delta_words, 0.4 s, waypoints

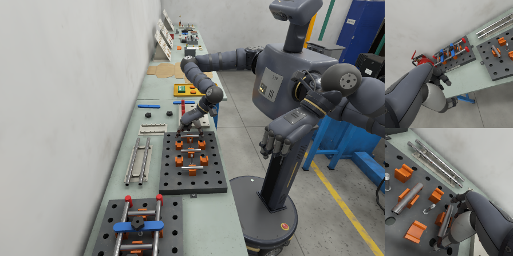R -6 581 778, 0 100 0, -100 0 -6, 71, tips 15 -12 123, 16 105 124, 6 43 74, -10 40 66, -21 39 60. L 218 369 421, 0 100 0, 95 0 30, 17, tips 15 -25 125, 15 -69 125, 7 -43 75, -10 -40 66, -22 -39 60. Base. Camera 1504, 1 57 82, 100 -1 0

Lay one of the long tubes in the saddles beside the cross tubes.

R left 3 up 23 ccw 1 close 2t500504501i499496501m500500500r500500500l500500500 L left 26 away 8 tipaway 0 close 1t500500500i500500500m500500499r500500501l500500500 B500500500
